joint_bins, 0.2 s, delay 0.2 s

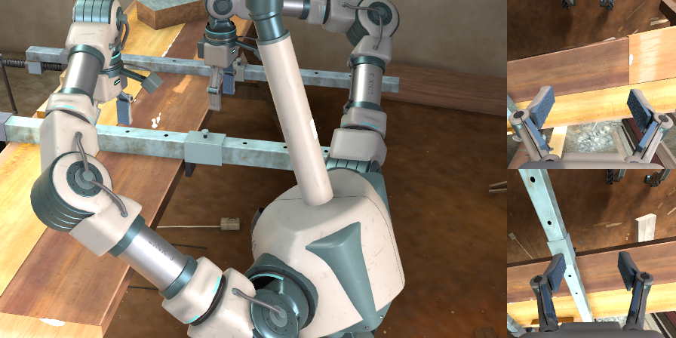R joints 10 128 33 106 133 -97 28, 416 -343 1016, -1 0 -100, -9 100 0, 72. L joints 147 16 -81 77 -54 115 -107, 451 38 1107, 0 0 -100, 0 100 0, 96. Torso joints 134. Base. Camera -283 1113 1825, 34 -78 -52, -92 -40 1

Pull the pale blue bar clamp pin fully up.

115 124 125 117 117 133 109 154 128 128 128 128 128 128 128 255 128 128 128 128
